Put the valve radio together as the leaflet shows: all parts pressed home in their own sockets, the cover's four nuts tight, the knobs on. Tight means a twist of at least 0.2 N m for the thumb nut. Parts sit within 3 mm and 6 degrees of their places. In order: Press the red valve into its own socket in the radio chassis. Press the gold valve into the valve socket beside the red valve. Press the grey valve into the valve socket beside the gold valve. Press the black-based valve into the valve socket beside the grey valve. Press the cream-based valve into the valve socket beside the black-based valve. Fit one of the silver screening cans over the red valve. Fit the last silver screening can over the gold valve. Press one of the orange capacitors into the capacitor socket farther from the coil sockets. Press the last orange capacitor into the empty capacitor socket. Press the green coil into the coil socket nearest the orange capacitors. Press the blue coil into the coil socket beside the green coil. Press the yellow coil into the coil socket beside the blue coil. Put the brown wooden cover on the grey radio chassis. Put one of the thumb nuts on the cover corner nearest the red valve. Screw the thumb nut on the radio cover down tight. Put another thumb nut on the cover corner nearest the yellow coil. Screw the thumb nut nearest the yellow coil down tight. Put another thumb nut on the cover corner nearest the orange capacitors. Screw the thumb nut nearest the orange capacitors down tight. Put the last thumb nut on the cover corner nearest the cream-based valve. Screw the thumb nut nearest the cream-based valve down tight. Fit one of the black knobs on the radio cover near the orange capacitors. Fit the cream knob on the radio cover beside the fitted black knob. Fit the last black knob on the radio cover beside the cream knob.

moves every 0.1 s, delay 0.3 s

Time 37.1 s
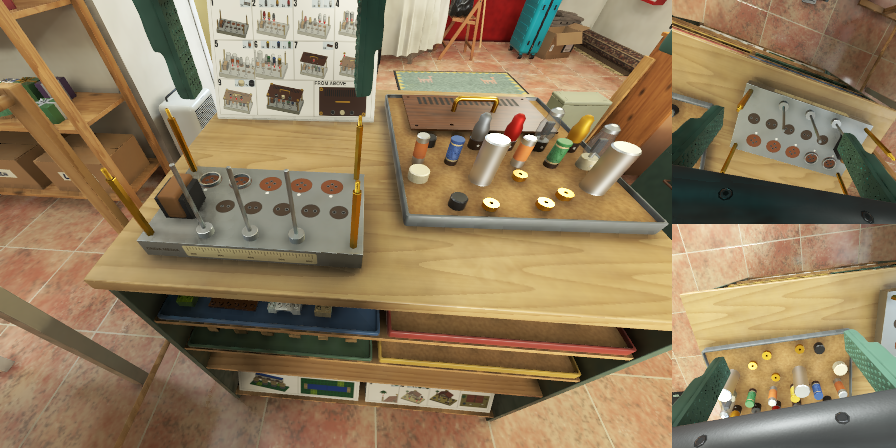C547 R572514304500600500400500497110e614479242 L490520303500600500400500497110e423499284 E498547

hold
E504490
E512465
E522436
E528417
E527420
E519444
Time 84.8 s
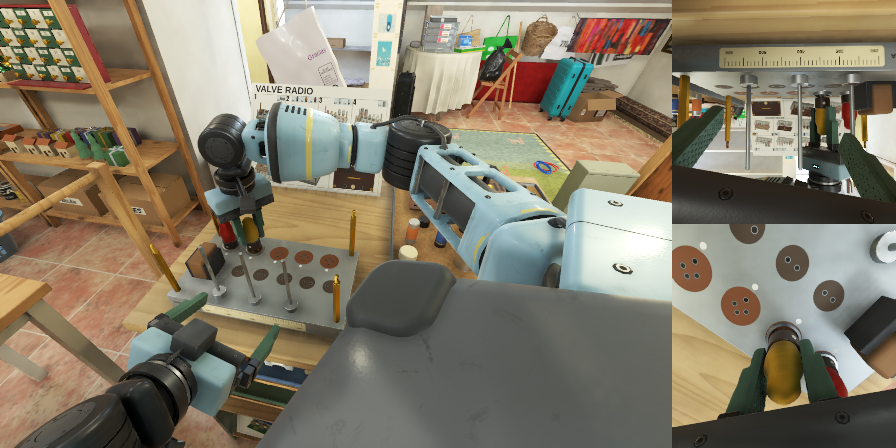C540 R455601359501600500423501436030e531549354 L464591308521545587408480533110e399557205 E445540

R500505500
R500507500
R500506499
R500506499
R500507500
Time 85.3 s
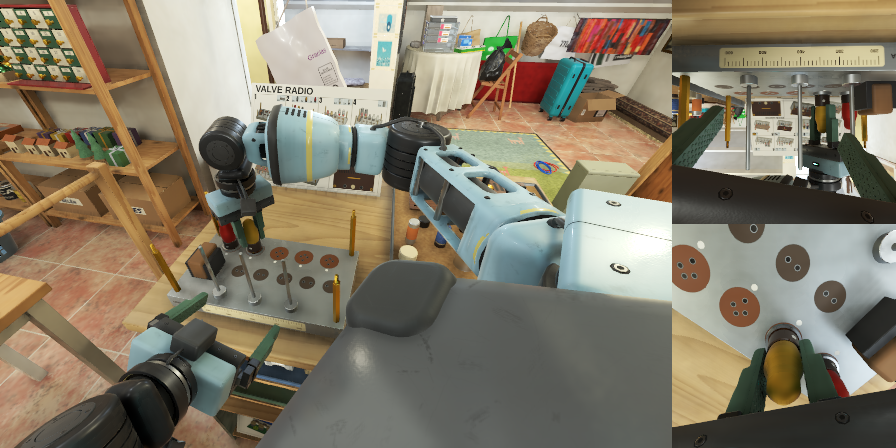C540 R455602359501600500423501436030e531550354 L464591308521545587408480533110e399557205 E445540

R500507500
R500507500
R500507499
R500507499
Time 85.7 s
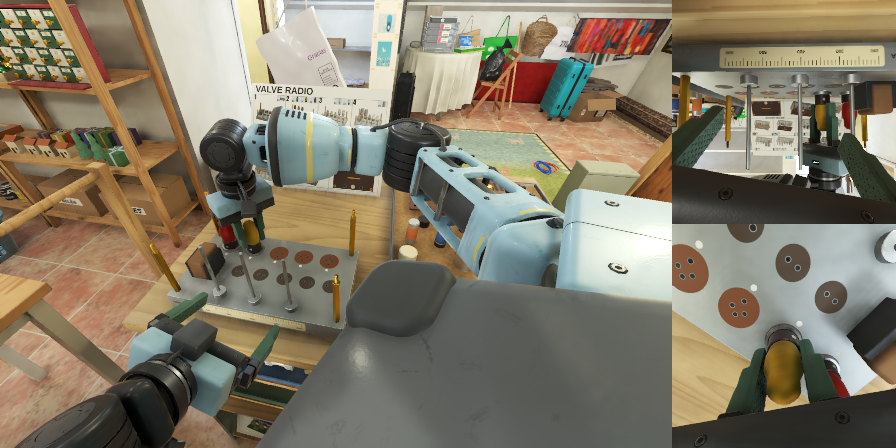C540 R455602359500600501423501436030e531550354 L463591308521545587408480533110e399557205 E445540

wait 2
R499501500
R499502500499500500515
R499502500499500500514
R500501500500500500500
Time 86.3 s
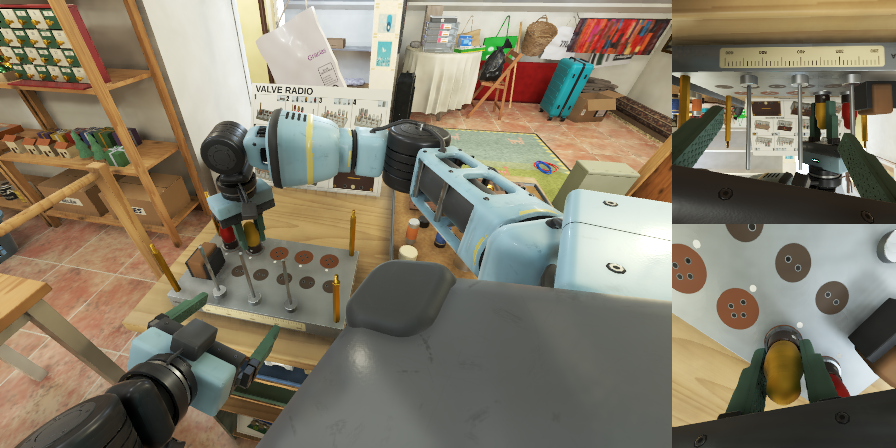C540 R455603359500600501423501436030e532551354 L463591308521545587408480533110e399557205 E445540

hold
R500500500
hold
hold
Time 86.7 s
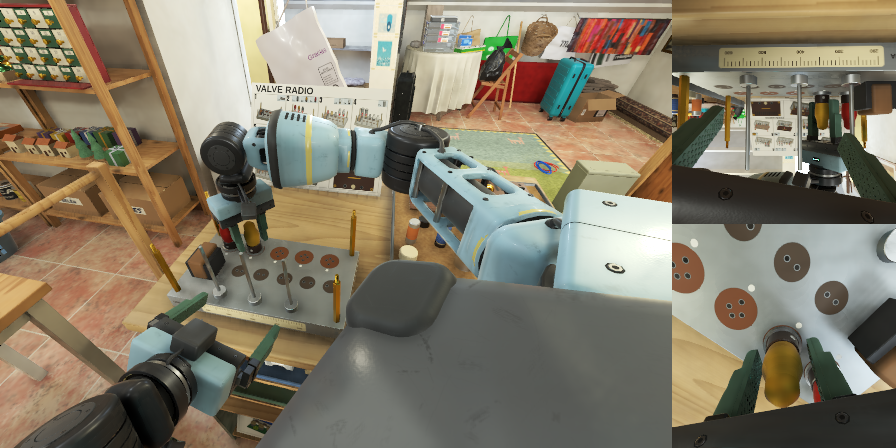C540 R455604359501600500423500436044e531551354 L464591308521545587408480533110e399557205 E445540

R500489500
R500478501
R500471501
R501469500
R501463499
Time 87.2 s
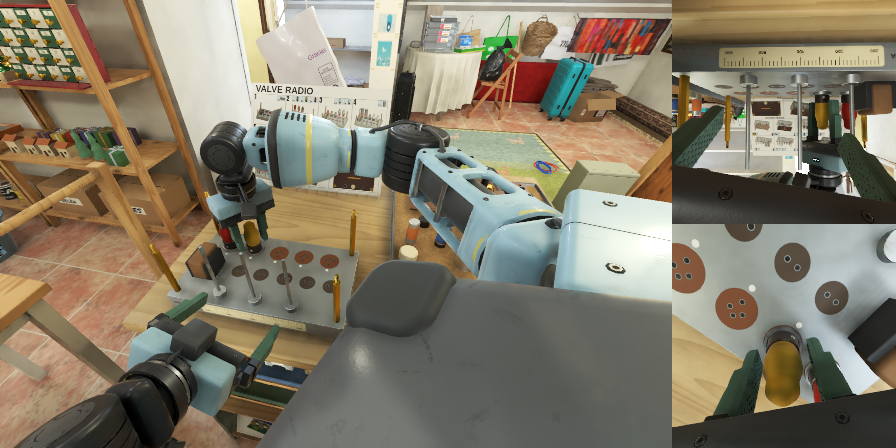C540 R455602359501600500423501436044e531550354 L464591308521545587408480533110e399557205 E445540

R501458499
R503454501e498479499
R509455502
R524463505
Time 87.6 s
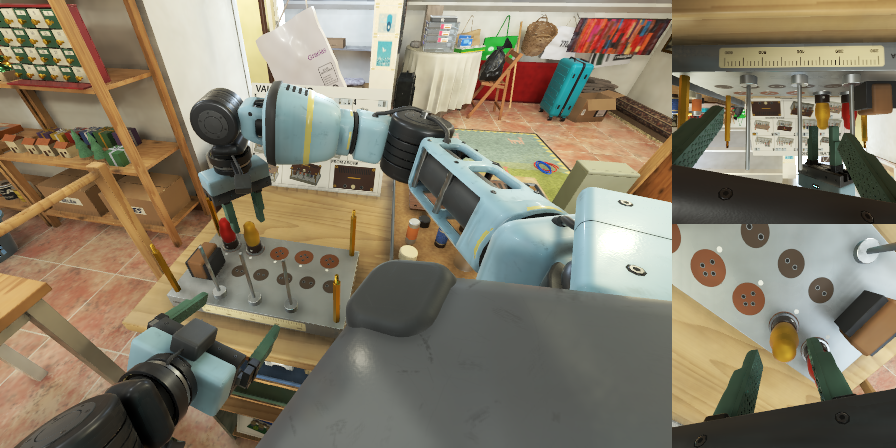C540 R455589359500600500423500436044e531545354 L464591308521545587408480533110e399557205 E445540

R540475507500500500506e536485504
R548487507
R550496506
R549500506499499499500
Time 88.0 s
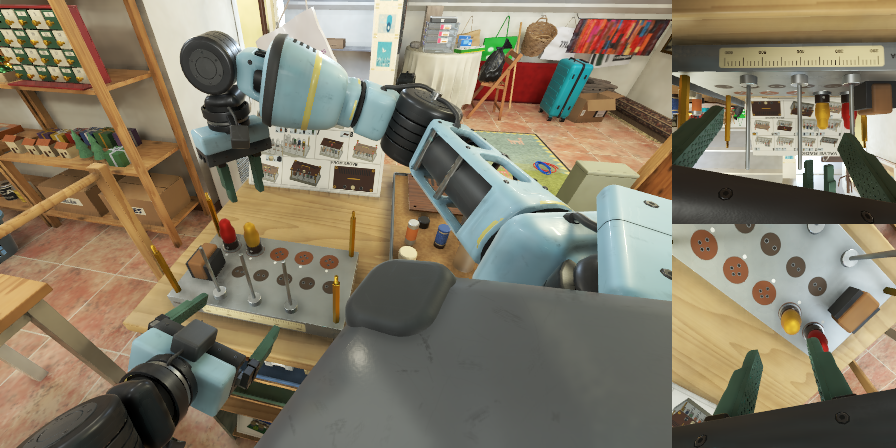C540 R460571360500600500423500436044e533538355 L463592308521545587408480533110e399557205 E445540

R548501506
R549500505
R550500505500500500500
R550499506
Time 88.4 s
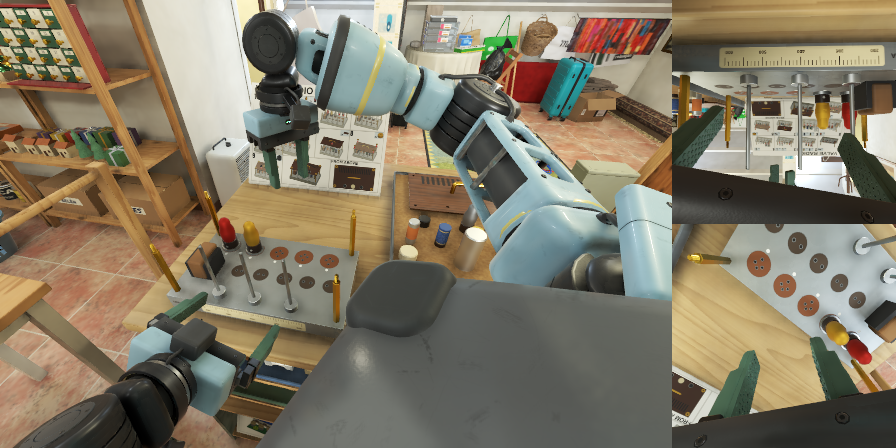C540 R481567362500600500424500435050e553536355 L463590308521545587408480533110e399557205 E445540

R549499508
R549499508
R550499508500499499500
R551500508
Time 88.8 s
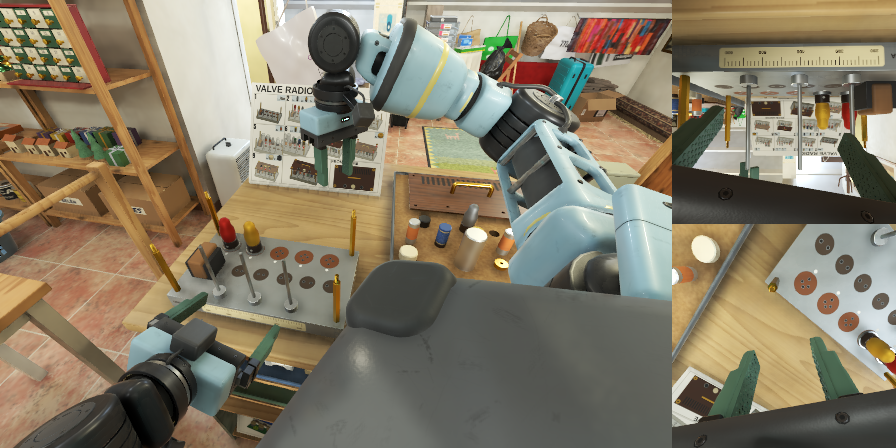C540 R502567365500600500424500435050e573539351 L464590308521545587408480533110e399557205 E445540

R550501508
R550502508
R551503509e531508476
R552503510500500500500
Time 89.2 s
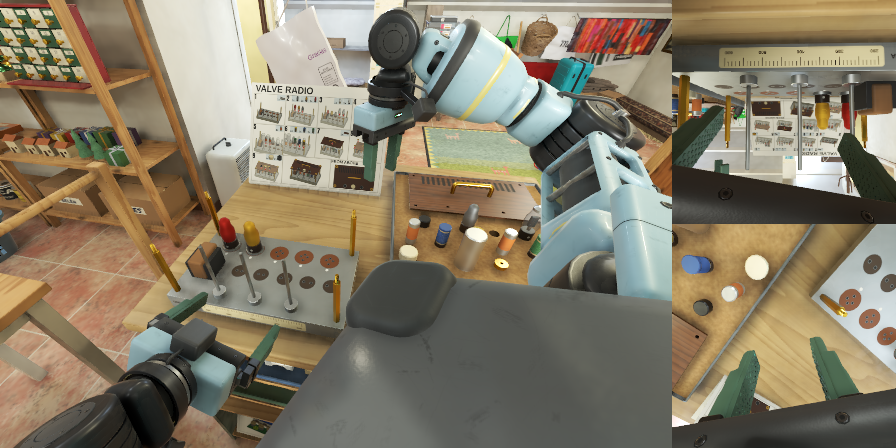C540 R524566368500600500425501434050e590541343 L464591308521545587408480533110e399557205 E445540

R552502511e528496473
R551502513500499500500e526485472
R550504513e523479472
R548509511e519478472
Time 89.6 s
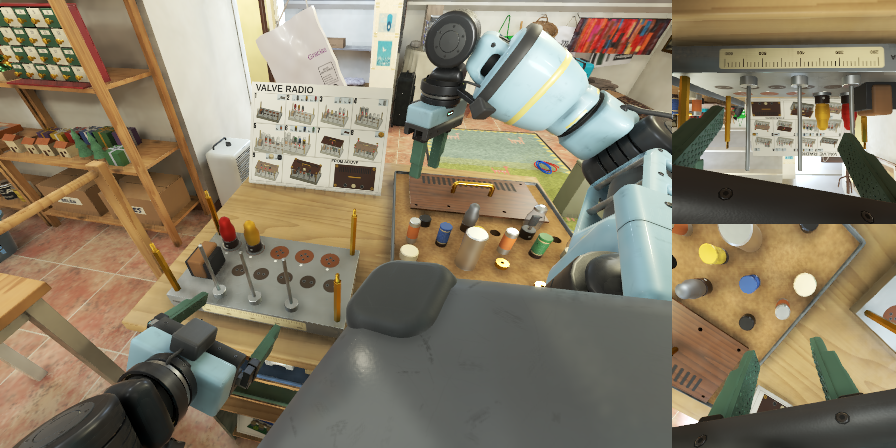C540 R546567372500600500425500434050e604543332 L464590307521545587408480533110e399556205 E445540

R545512510e516476473
R537521509
R526527507
R514531504
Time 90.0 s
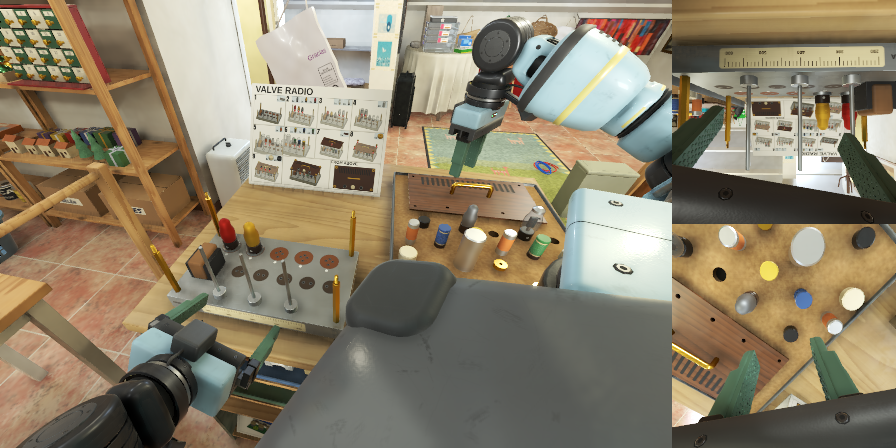C540 R567570377500600500425500433050e614536320 L463591308521545587408480533110e399557205 E445540

R506530501
R502526500
R501521500
R500516500
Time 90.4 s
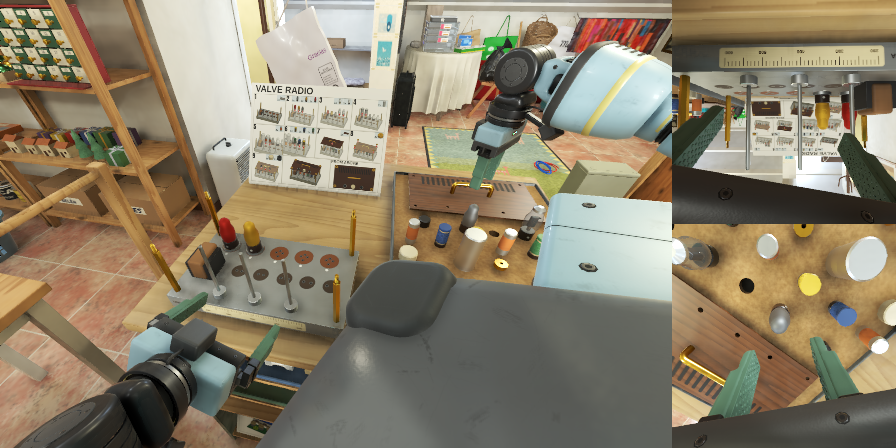C540 R579580380500600500425500433050e617533314 L464591308521545587408480533110e399557205 E445540

R500511500
R500506500
hold
hold
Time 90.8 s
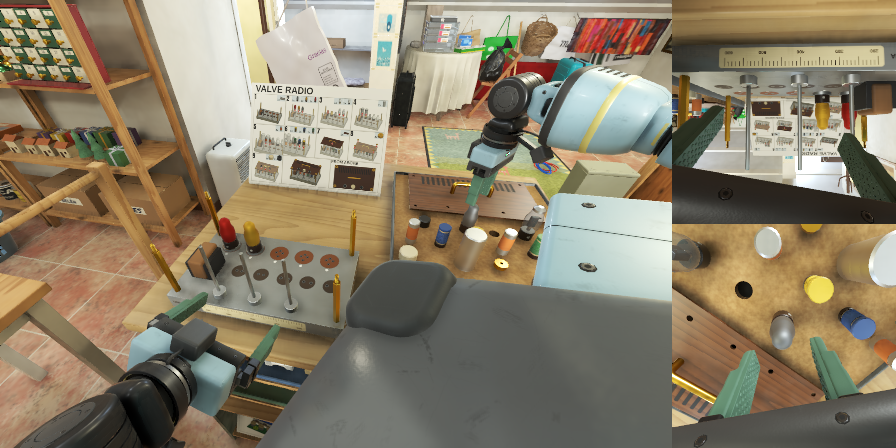C540 R580590380500600500425500434050e618533313 L464591308521545587408480533110e399557205 E445540

hold
R500506500
R501512501
R501516501
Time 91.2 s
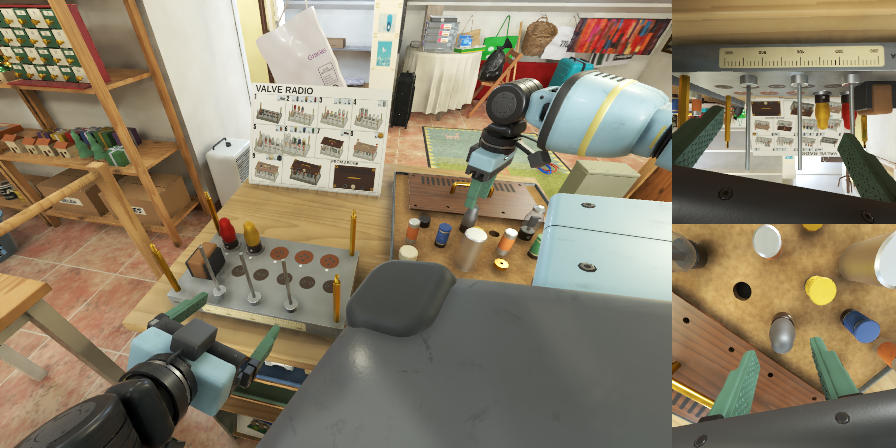C540 R580591380500600500425500434050e618533313 L464591308521545587408480533110e399557205 E445540

R501517500
R500517499
R500518499
R500518500e500505502
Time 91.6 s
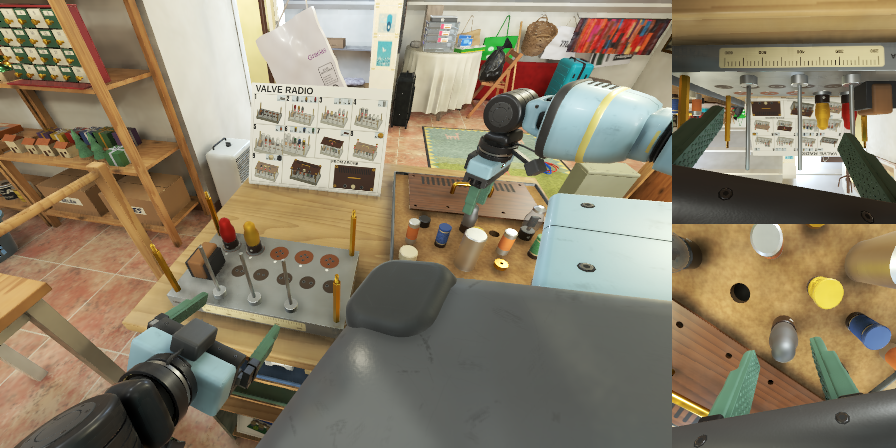C540 R580597380500600500425500434050e618534314 L464591308521545587408480533110e399557205 E445540

R501517500
R500514500
R500510500
R500504500
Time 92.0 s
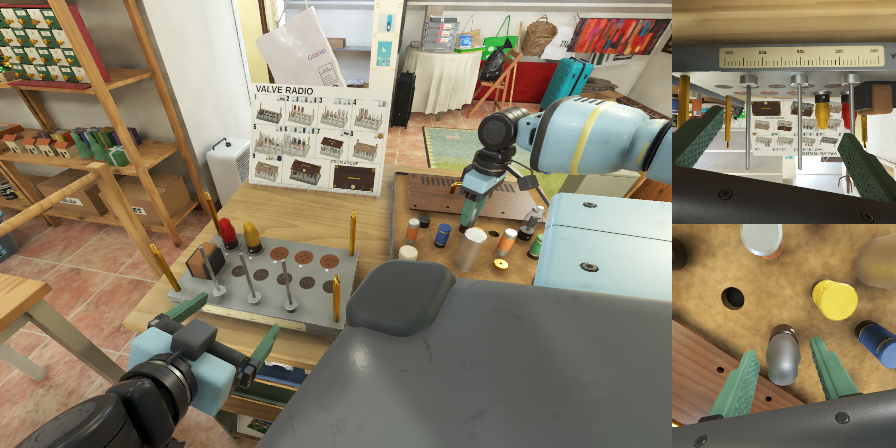C540 R580604380500600500425500433050e617535314 L464591308521545587408480533110e399557205 E445540

hold
R501500500500500500493
R500500500
R500500500500500500493
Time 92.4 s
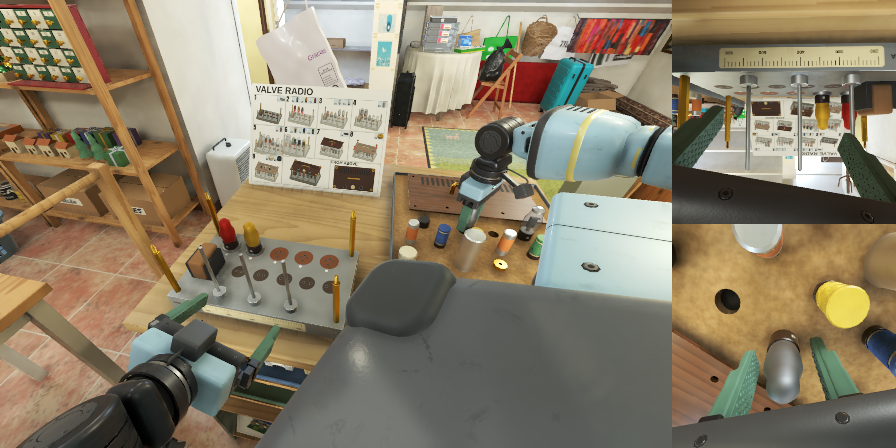C540 R580608380500600500425500434050e617536315 L463591308521545587408480533110e399557205 E445540

hold
R500500500500500500493
hold
R500500500500500500493
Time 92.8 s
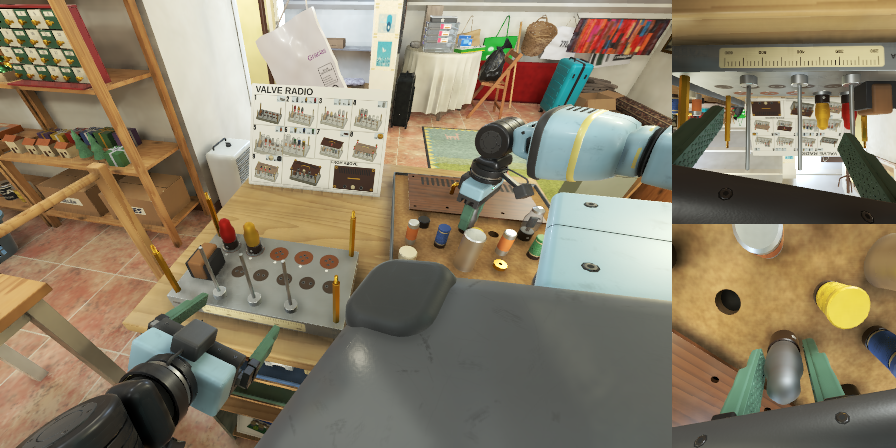C540 R580608380500600500425500433036e617536315 L463591308521545587408480533110e399557205 E445540

hold
hold
hold
R501494500
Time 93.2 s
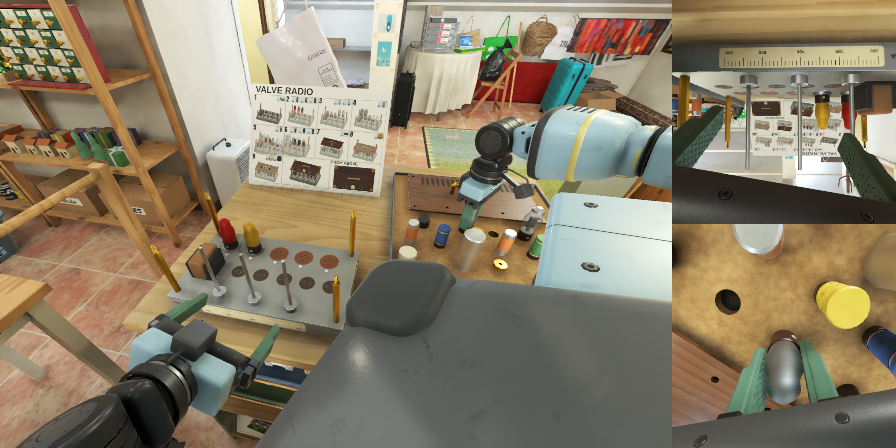C540 R580608380500600500425500433030e617536315 L463591308521545587408480533110e399557205 E445540

R501489499
R501484499
R500480500
R500477500
R499474499e501500497
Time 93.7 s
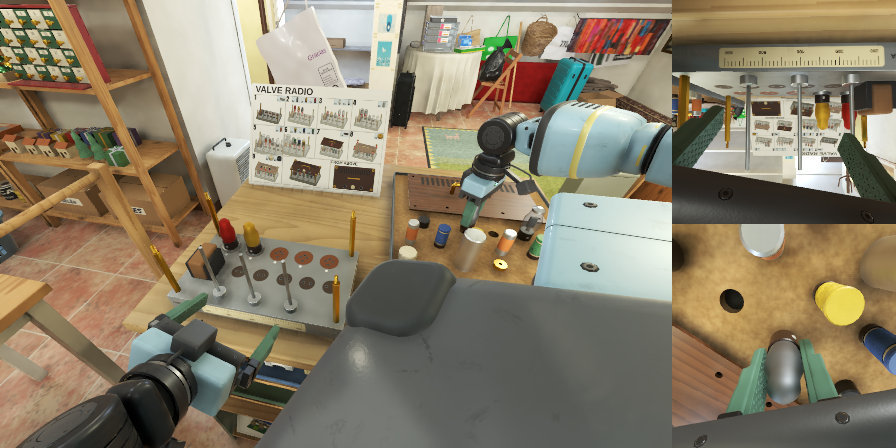C540 R580605380500600500425500434030e617536314 L463591308521545587408480533110e399557205 E445540

R499470499
R499466499
R499461500
R496459500
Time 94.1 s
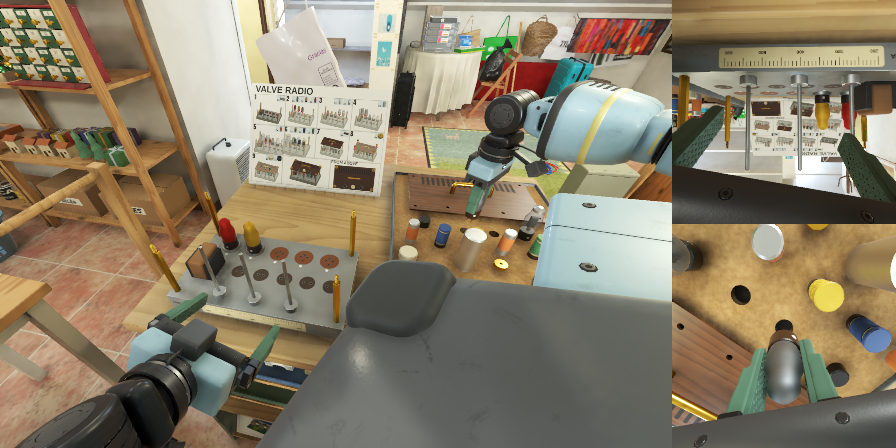C540 R580594380500600500425500433030e618534313 L463591308521545587408480533110e399557205 E445540

R489457499
R480458497e492489510
R467468494e489483512
R456481491e487485515
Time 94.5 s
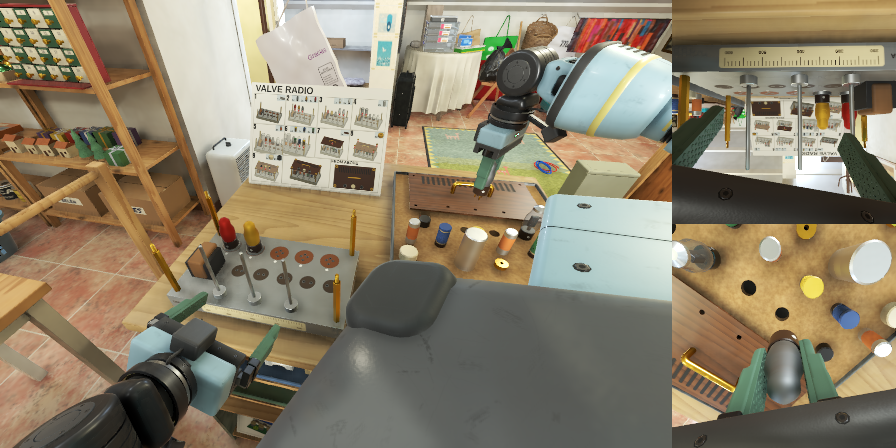C540 R579577380500600500425500433030e618531313 L464590308521545587408480533110e399557205 E445540

R449493489500501500500
R448498488
R449500489
R450500490
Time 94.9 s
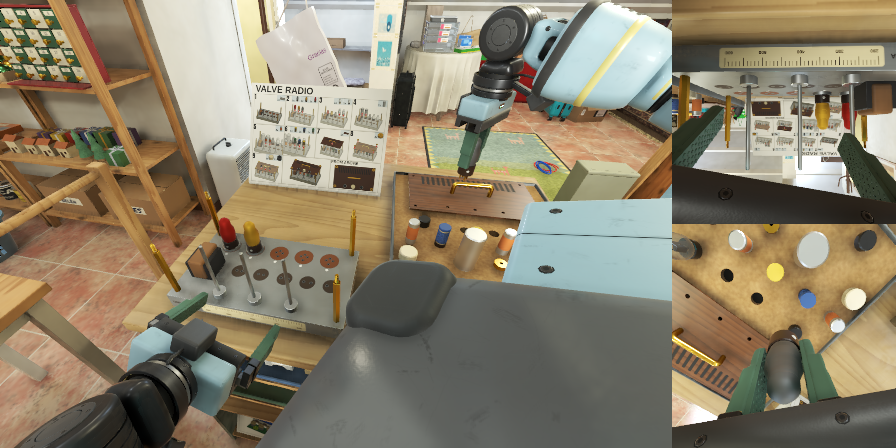C540 R564565377501600500425501434030e613526318 L464591308521545587408480533110e399557205 E445540

R449500490
R448499489
R448499489500501500500
R449499490
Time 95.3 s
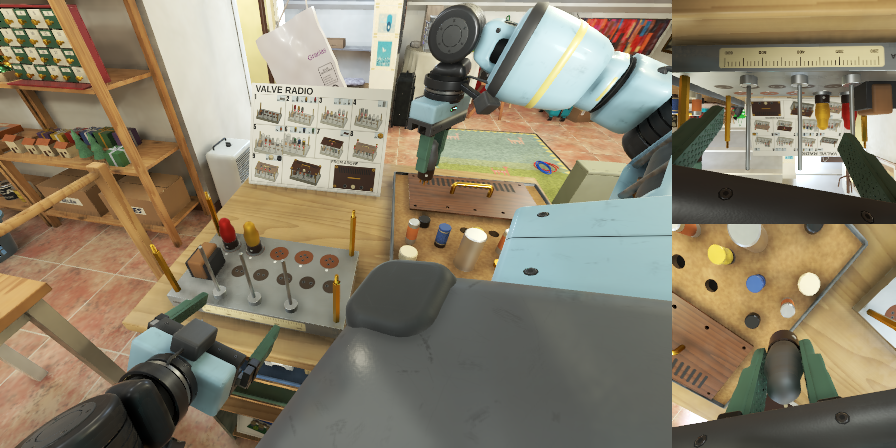C540 R542565372501600500425501434030e605529329 L463591308521545587408480533110e399557205 E445540

R457499491e459523526
R466498493e469509516
R472498494e477500511 Le499501500
R469501493
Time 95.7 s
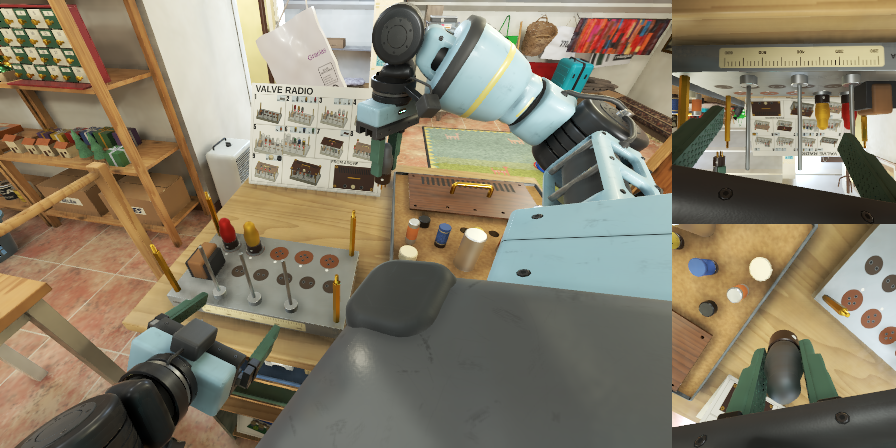C540 R520565367501600500424501435030e588540344 L463591308521545587408480533110e399557205 E445540

R456495490500501501500e462498514
R448491489
R449500488e456494511
R450501487e458488508
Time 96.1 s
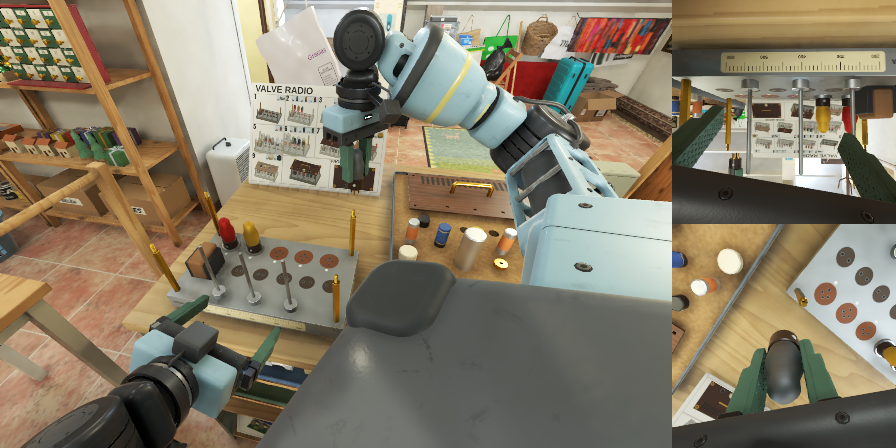C540 R506564365501600500424501435030e576544350 L464591308521545587408480533110e399558204 E445540

R450498488e459482504
R452504488e463485502
R459518490
R472530493
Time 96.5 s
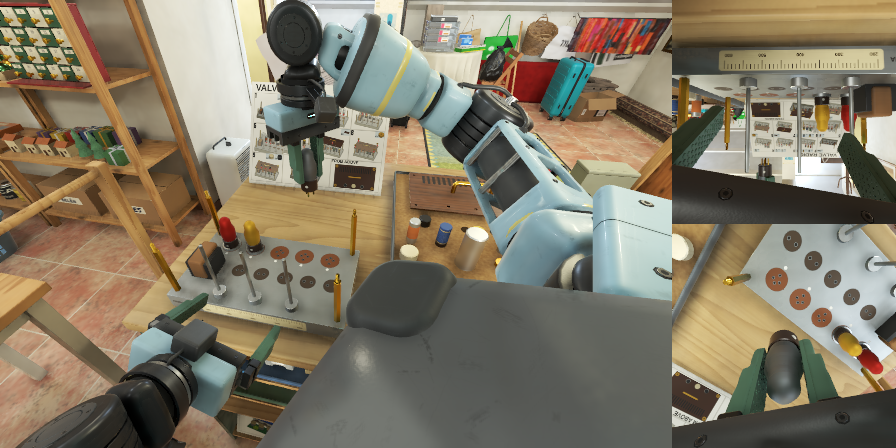C540 R485567364501600500423501436030e557544360 L464594313521545587408480533110e399561210 E445540

R485533498
R496539500
R500537500
R501532500e507509500
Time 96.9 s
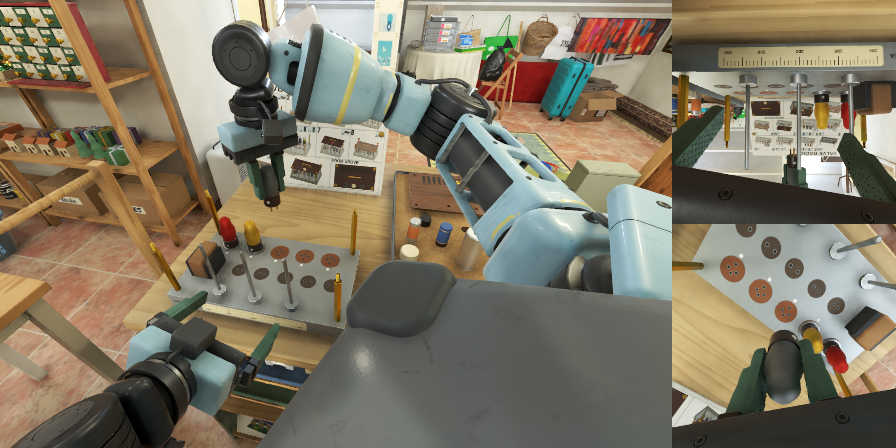C540 R474574357501600500423501436030e548540357 L468593309521545587408480533110e403559207 E445540

R501528500
R501524500
R501521500
R500515500
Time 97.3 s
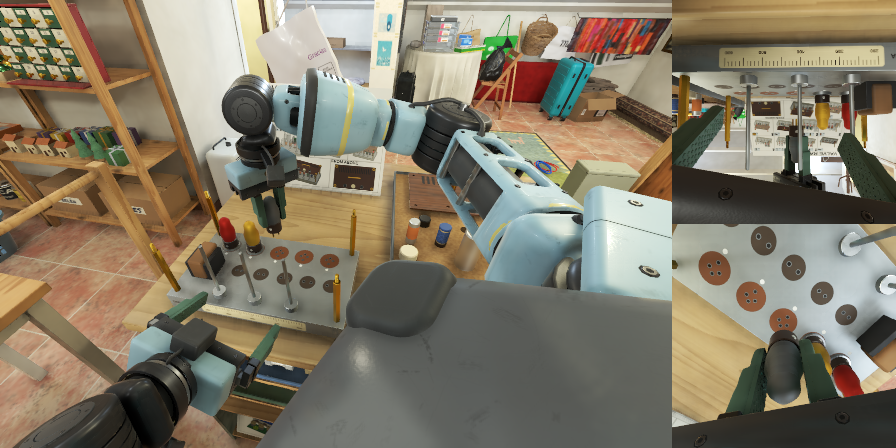C540 R469587356500600500423501436030e544543355 L464590308521545587408480533110e399557204 E445540

R500511499
R500508499
hold
hold
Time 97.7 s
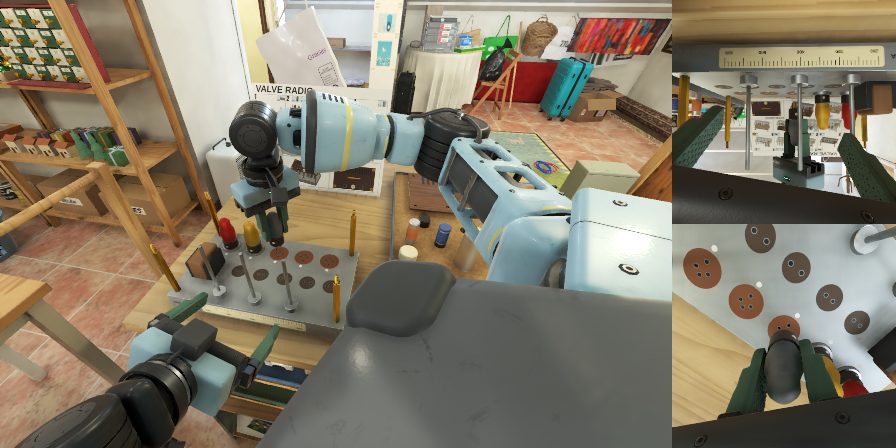C540 R469595356501600500424501436030e545547355 L464591308521545587408480533110e399557205 E445540

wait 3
R501501500
R501502501500501500500
R501503501
R501503500
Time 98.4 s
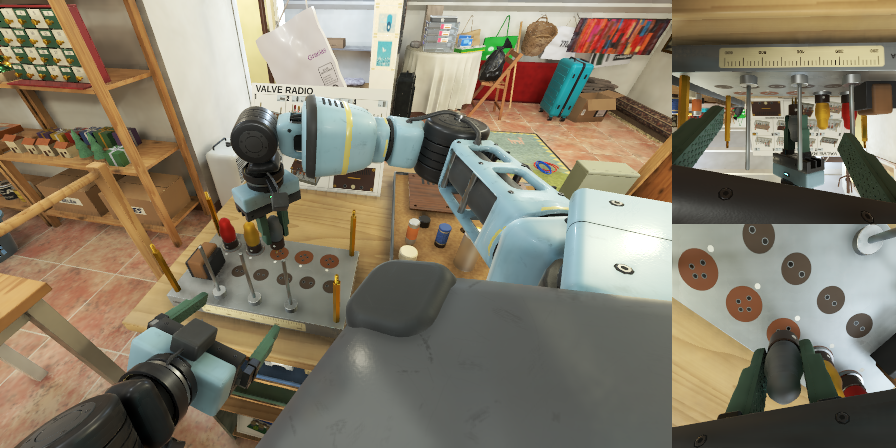C540 R469597355500600500424500436030e545548355 L464591308521545587408480533110e399557205 E445540

hold
hold
hold
R499500500
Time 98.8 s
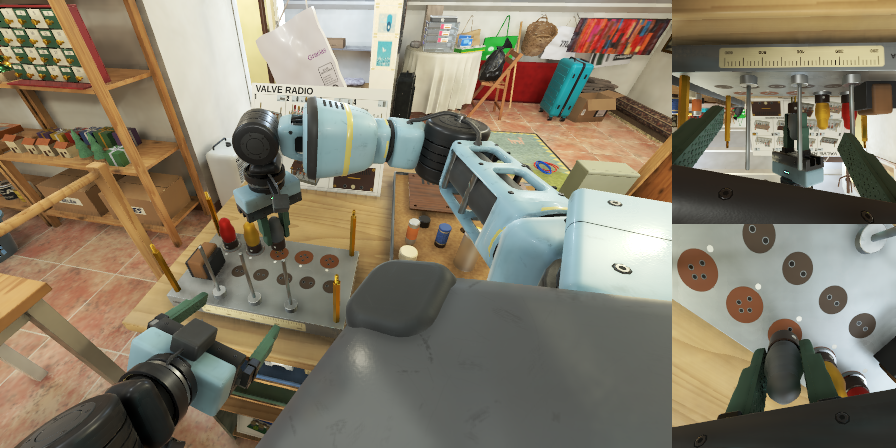C540 R469598356500600500423500436030e546548355 L464591308521545587408480533110e399557205 E445540

R499500499
R499501499
R499502499
R500503500
R501503500
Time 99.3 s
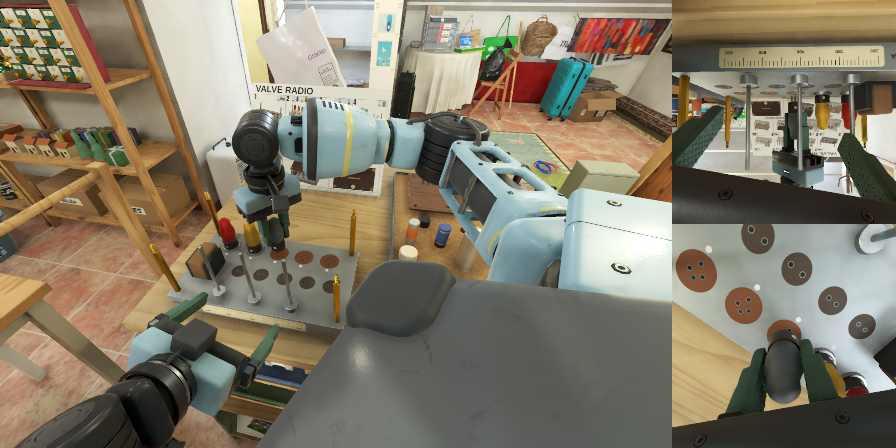C540 R469598355500600500423500436030e546548355 L464591308521545587408480533110e399557205 E445540

R501503500
R500503500
R500503500
R500504500
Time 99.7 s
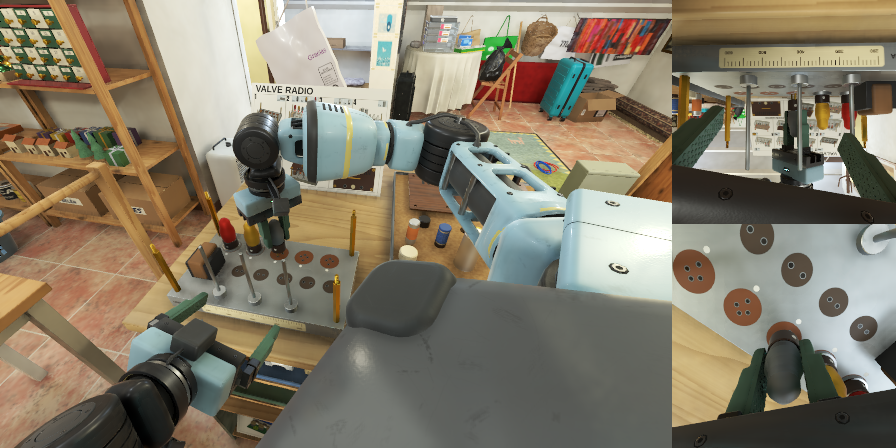C540 R469599355500600500423500436030e546548355 L464591308521545587408480533110e399557205 E445540

R500504499
R500504499
R500504499
hold
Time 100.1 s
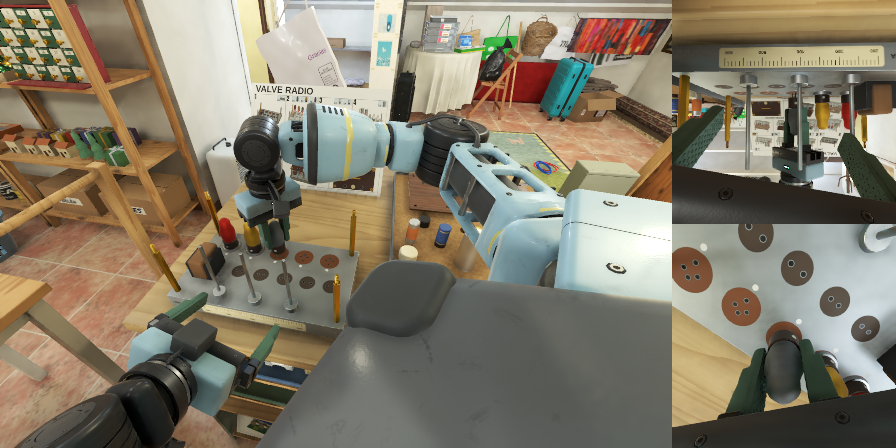C540 R469600356500600501423501436030e546549355 L464591308521545587408480533110e399557205 E445540

hold
hold
hold
R500504499
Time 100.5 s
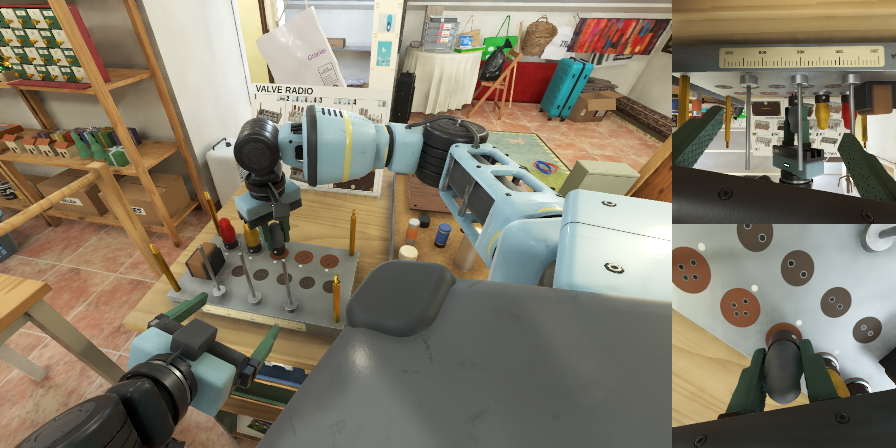C540 R469601356500600501423501436030e546549355 L464591308521545587408480533110e399557205 E445540

R500506499
R500506499
R500507499
R500507499
R500508499
hold
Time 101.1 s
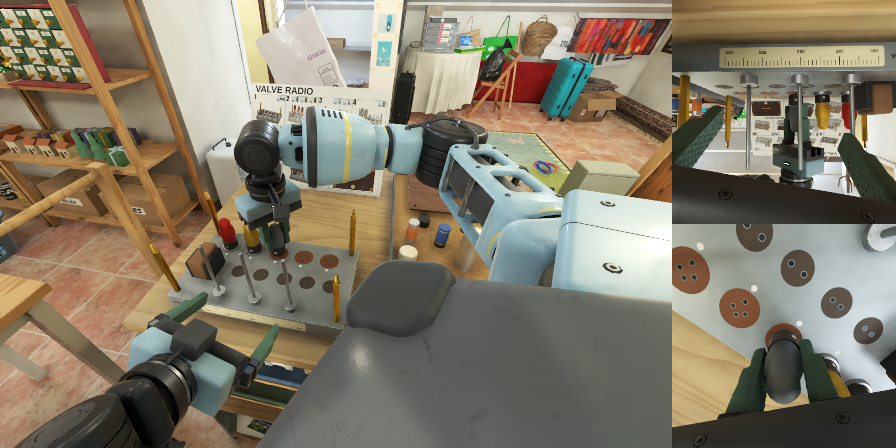C540 R469602356500600501423501436030e546550355 L463591308521545587408480533110e399557205 E445540

R500507499
R500506498
R500507499
R500508499
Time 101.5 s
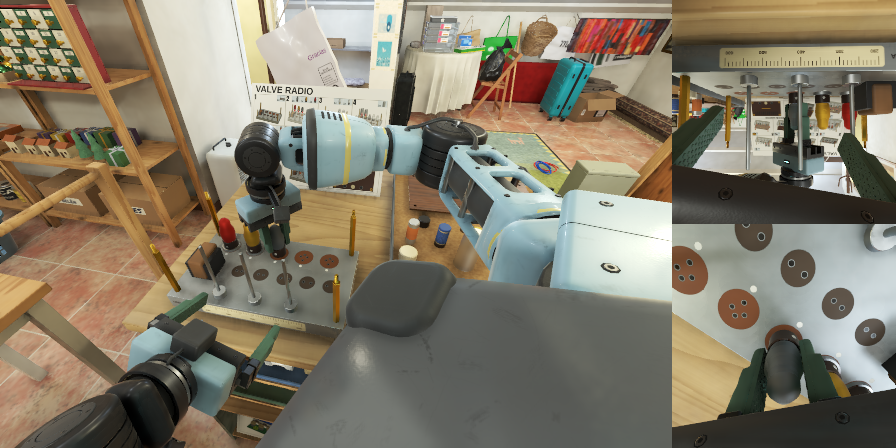C540 R469603356500600501423501436030e546550355 L463591308521545587408480533110e399557205 E445540

hold
hold
R501503500
R501504499499500500515
R501505499499500500514
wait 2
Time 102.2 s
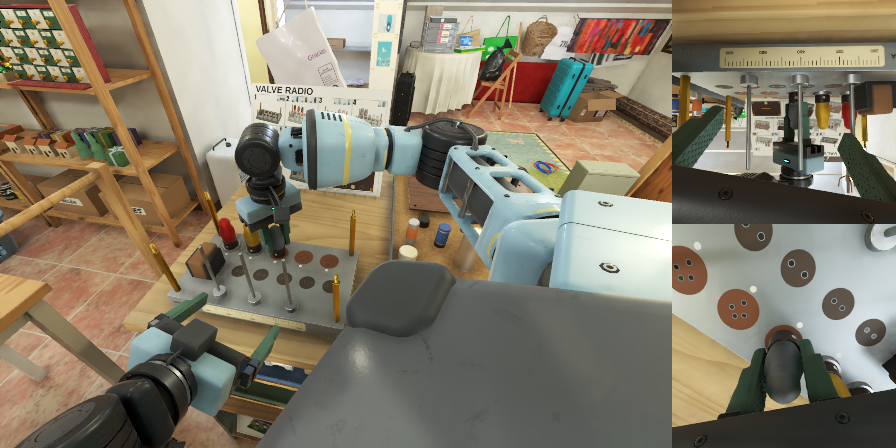C540 R469603356500600501423501436030e546550355 L463591308521545587408480533110e399557205 E445540

hold
hold
hold
hold
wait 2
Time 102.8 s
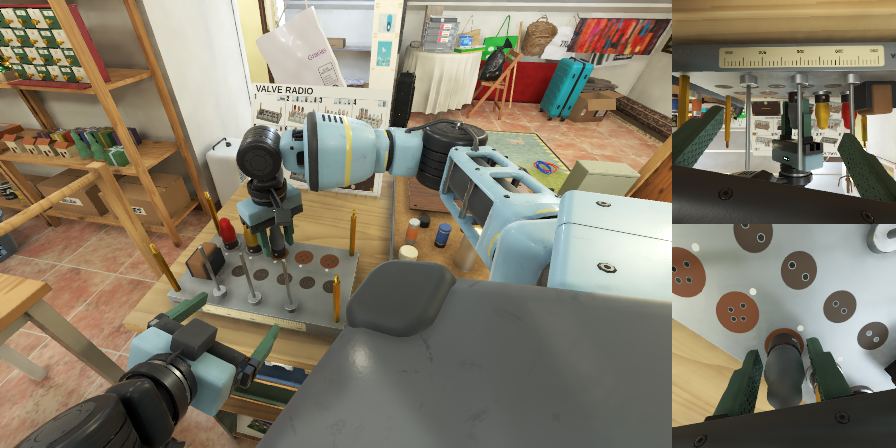C540 R469604355500600500423500436044e546551355 L464591308521545587408480533110e399557205 E445540

R500489500
R499478500
R499469499
R500466498
R500461499
R501456500
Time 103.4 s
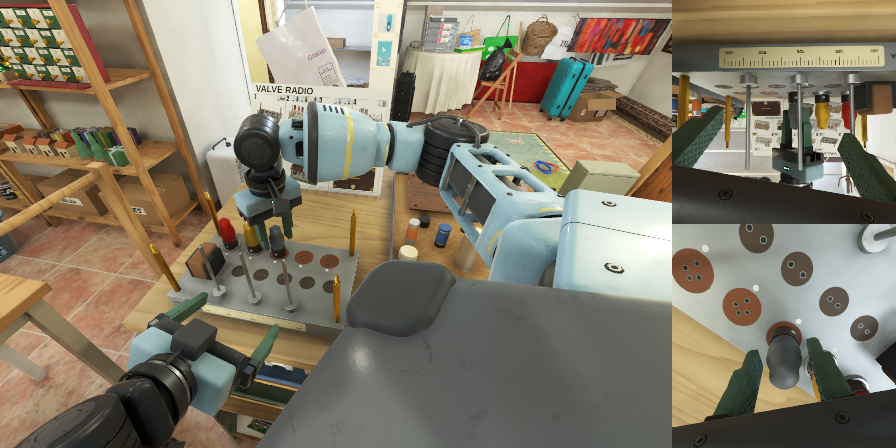C540 R469598355500600500423500436044e546549355 L464591308521545587408480533110e399557205 E445540

R505453501e498481500
R511454502
R527465505
R541478508
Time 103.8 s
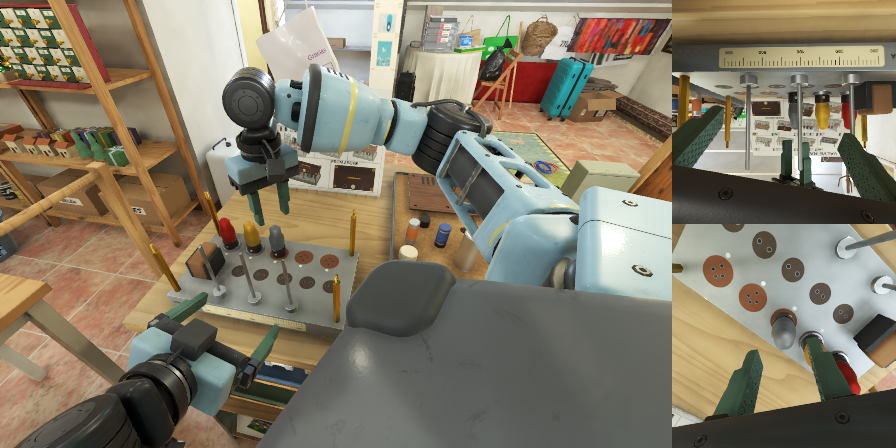C540 R469580355500600500423500436044e545544355 L464591308521545587408480533110e399557205 E445540

R549490510
R551498510500499499512
R551500510
R551499511
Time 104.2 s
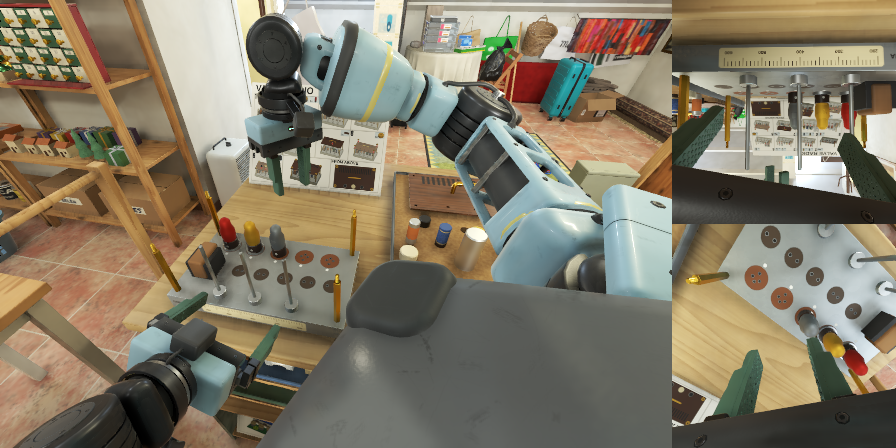C540 R483567358500600500423500436044e553538355 L464590308521545587408480533110e399557205 E445540

R550498511500500500500
R550499511
R550500509
R550501507
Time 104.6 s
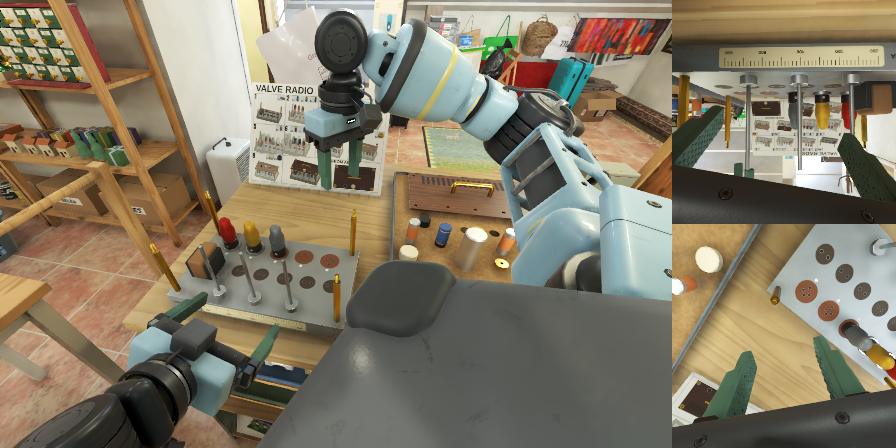C540 R504566362500600500424500436056e573540351 L464590308521545587408480533110e399557205 E445540

R551501506500499500500
R553501505
R553502505
R552503506
